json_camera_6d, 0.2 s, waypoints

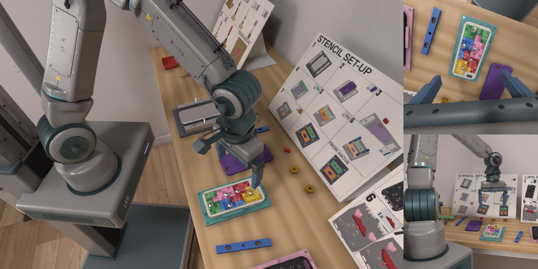R 88 80 601, 12 68 73, -61 -53 59, 110. Camera 644, -11 -68 -73
{"arm": {"position": [0.088, 0.080, 0.601], "rotation": [-0.788, 0.508, -0.348, -0.605, -0.533, 0.591], "gripper": 0.110}}

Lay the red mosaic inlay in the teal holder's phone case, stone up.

{"done": true}
